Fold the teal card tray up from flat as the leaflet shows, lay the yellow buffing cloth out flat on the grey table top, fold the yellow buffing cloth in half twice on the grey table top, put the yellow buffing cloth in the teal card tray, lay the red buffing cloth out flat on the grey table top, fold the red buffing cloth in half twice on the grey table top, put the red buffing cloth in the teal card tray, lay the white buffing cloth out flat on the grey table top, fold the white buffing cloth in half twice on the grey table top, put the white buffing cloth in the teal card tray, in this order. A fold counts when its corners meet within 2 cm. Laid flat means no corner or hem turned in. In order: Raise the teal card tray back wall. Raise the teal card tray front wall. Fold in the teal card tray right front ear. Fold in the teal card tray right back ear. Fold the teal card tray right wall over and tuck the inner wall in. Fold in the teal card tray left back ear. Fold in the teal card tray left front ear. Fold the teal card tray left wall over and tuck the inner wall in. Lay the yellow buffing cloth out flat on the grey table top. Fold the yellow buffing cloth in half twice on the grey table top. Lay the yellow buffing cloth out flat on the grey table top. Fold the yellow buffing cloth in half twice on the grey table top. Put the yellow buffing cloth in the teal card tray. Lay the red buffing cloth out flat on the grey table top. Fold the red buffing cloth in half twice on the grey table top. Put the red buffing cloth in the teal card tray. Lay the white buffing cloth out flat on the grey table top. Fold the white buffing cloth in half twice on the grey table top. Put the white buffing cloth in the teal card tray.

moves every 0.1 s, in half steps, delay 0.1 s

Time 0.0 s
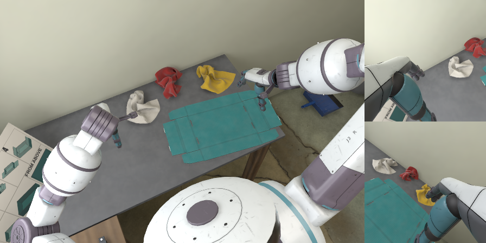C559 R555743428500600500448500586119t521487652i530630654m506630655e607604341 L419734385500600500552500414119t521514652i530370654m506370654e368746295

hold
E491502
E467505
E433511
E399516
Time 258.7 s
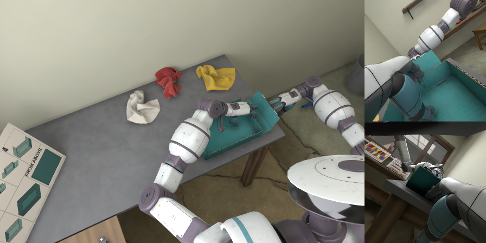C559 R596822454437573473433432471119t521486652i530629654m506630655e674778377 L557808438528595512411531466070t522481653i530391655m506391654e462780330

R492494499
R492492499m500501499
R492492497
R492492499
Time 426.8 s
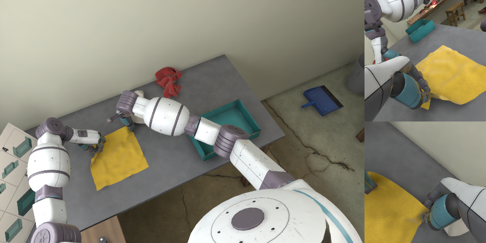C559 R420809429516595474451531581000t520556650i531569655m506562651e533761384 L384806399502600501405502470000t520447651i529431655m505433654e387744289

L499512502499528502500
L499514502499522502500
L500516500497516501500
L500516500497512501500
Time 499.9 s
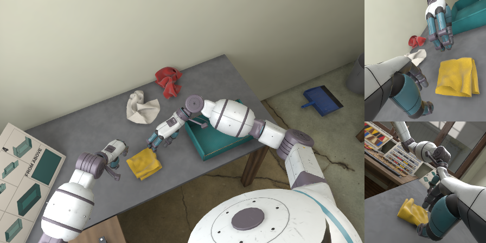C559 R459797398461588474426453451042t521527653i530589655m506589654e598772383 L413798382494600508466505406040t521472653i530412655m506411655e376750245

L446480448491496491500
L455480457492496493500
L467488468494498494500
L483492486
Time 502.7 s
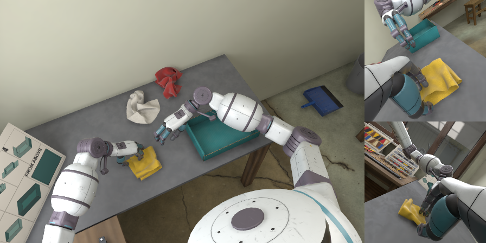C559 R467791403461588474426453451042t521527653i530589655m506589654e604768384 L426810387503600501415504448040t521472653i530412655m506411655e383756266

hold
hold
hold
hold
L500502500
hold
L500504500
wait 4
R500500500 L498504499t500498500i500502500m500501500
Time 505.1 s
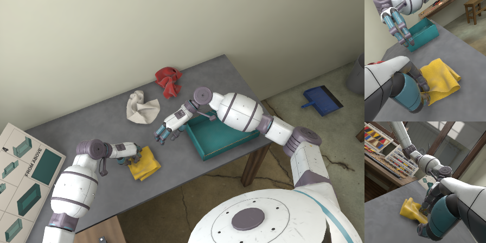C559 R467791403461588474426453451042t521526653i530589655m506589654e604768384 L425811387503600502415504447007t522452650i530427652m506423652e383757265

Lt500506502i500498501m500500501
Li500498501
Lt500505501i500498501
hold
Lt500505502m500499501
Li500499501
L500502500t500504501
L501496498t500505501i500498501m500498501
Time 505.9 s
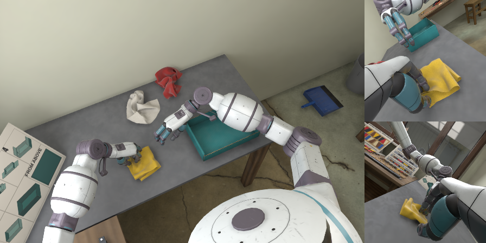C559 R467791403461588474426453451042t521526653i530589655m506589654e604768384 L425811387503600502415504447014t522457652i530424654m506422654e383756265

L499486497t500506501i500497500
L494472494t500508501i500493500m500494500
L485462490500498500500t500503500i500497500m500498500
L476462485500494500500t500504500i500496500m500496500
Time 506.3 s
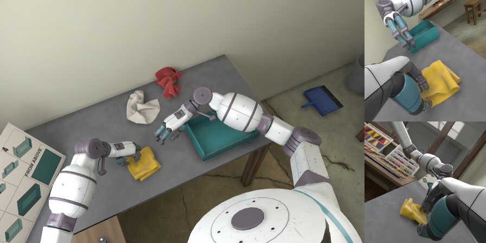C559 R467791403461588474426453451042t521526653i530589655m506589654e604768384 L424807386503600502415504447026t521465653i530419655m506418654e382755264

L466466479499486502500t500506500i500494500m500495500
L455468469499478502500t500509500i500492500m500492500
L447472464498470504500i500494500e473470440
L444474465498468504500
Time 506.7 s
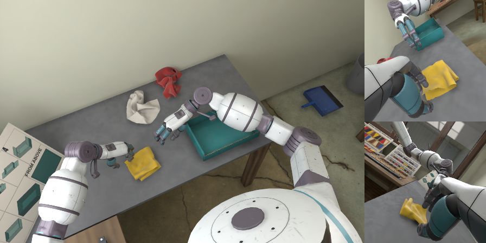C559 R467791403461588474426453451042t521526653i530589655m506589654e604768384 L416800380501600501422502437040t521472653i530412655m506411655e378751257

L448476470499470502500
L459482475499476502500
L474488486499486502500
L489494494500494500500
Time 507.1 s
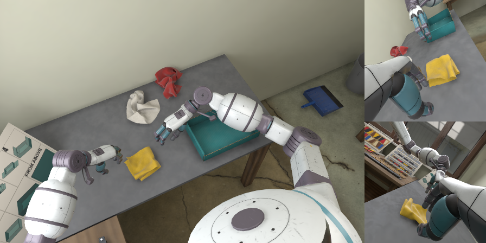C559 R467791403461588474426453451042t521526653i530589655m506589654e604768384 L406795375499600501436500423044t521474653i530410655m506410655e374746246

hold
hold
L500500500
L504502505497504501500t500499500i500501500m500501500
L516504513496508503500
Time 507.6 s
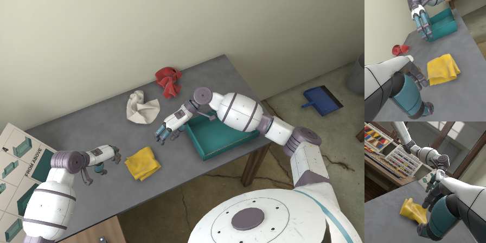C559 R467791403461588474426453451042t521526653i530589655m506589654e604768384 L406795374500600500437500422044t521474653i530410655m506410655e374745244

L531510523494516506500
L545516531493524510500t500495499i500503499m500501499
L554518539490530510500t500499500i500501500m500501500
L559518539490532510500e521502587
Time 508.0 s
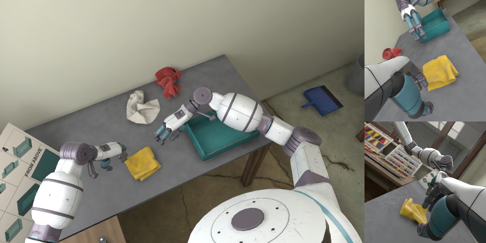C559 R467791403461589474426453451042t521526653i530589655m506589654e604768384 L413798379495600496427494432039t521471653i530412654m506411654e376747254

L552520535491528509500t500495500i500503500m500502500
L541524529493522508500t500499500i500501500m500501500
L530530521494516506500t500497500i500503500m500504500
L517534511t500494499i500504499m500502499
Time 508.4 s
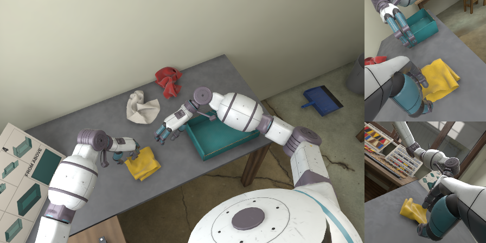C559 R467791403461588474426453451042t521526653i530589655m506589654e604768384 L422802386487599492416485447036t521469653i530414654m506413654e381748270

L509534505t500501500i500501500m500501500
L502528501t500499500i500501500m500501500
L502518501t500495499i500504500m500502500
Lt500501500i500499500m500499500
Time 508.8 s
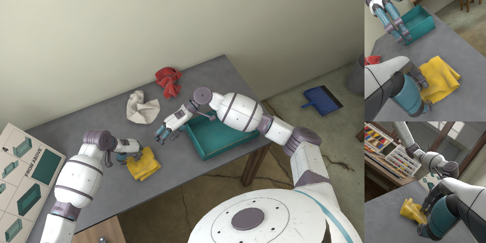C559 R467791403461588474426453451042t521526653i530589655m506589654e604768384 L424809387486599491416484449029t522466653i530417654m506416654e383751273

Li500499500m500500501
hold
Lm500501500
hold
L500502500502500496500
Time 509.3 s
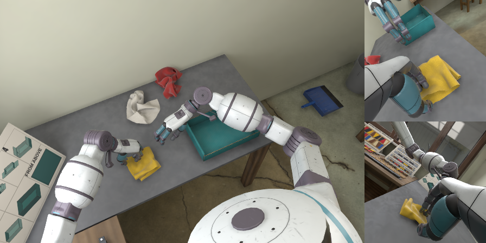C559 R467791403461588474426453451042t521526653i530589655m506589654e604768384 L424809387486599491416484449032t521468653i530416654m506416655e383751273

L498506499507500492500
L496508498509500487500
L495506497508498486500
L495504497506498489500
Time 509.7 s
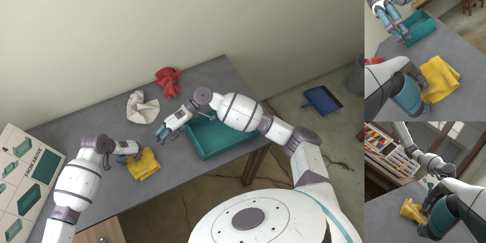C559 R467791403461588474426453451042t521526653i530589655m506589654e604768384 L424810387493600496415492448032t521468653i530416654m506416654e383753270

hold
L502502501t500498500i500502500m500503500
L504500502t500499500i500501500m500501500
L505500503499500502500t501493499i500504499m500502499
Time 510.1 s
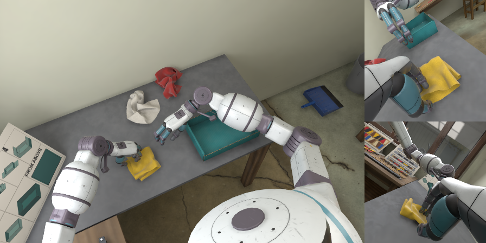C559 R467791403461588474426453451042t521526653i530589655m506589654e604768384 L424811387496600498415496448030t521468653i530417654m506417654e383755268

L507502504498500504500t500499500i500501500m500502500
L509502505498500504500t500497501i500503501m500504501e498492512
L509500505497500505500m500503501
L507500504497500505500t500495500i500503500m500504500
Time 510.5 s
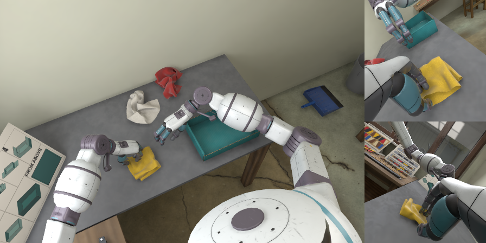C559 R467791403461588474426453451042t521526653i530589655m506589654e604768384 L425811388493600496415492448022t522464653i530422655m506422654e383754270

L508502507496500507500t500495500i500505500m500505500
L508502507494500506500t500495500
L509500505493500508500t500496500i500504500m500504500
L505502503496500507500t499495500i500504500m500504500
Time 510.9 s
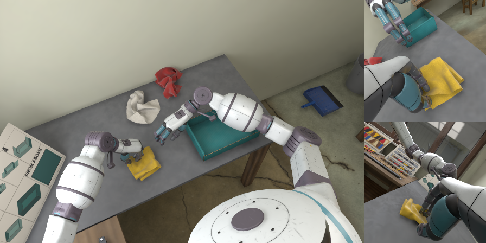C559 R467791403461588474426453451042t521526653i530589655m506589654e604768384 L427811389490599493416488448011t522459653i530427654m506427654e384753273

L504502502t499495500i500504501m500504501
Lt500495500i500504501m500504501
L500502500t500495500i500505500m500505500
Lt500495500i500507500m500506500
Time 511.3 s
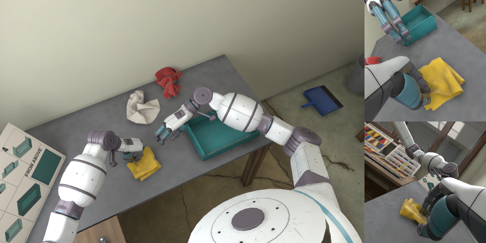C559 R467791403461588474426453451042t521526653i530589655m506589654e604768384 L428810389487599492416485448001t521454654i530432655m506432655e384752275

Lt500493500i500507499m500506500
Lt500494499i500505499m500503499
Lt501483495i500512496m501506497
Lt502472490i499518493m501510495
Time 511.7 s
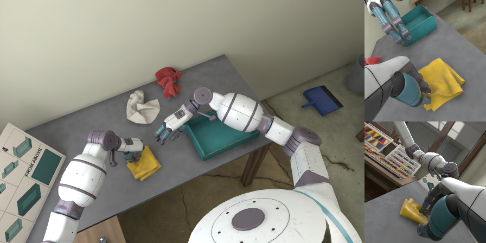C559 R467791403461588474426453451042t521526653i530589655m506589654e604768384 L428810389487599492416485448000t521455655i530436655m506435656e384752275

Lt503466486i499521491m501513494
hold
hold
Li503519492m501510495
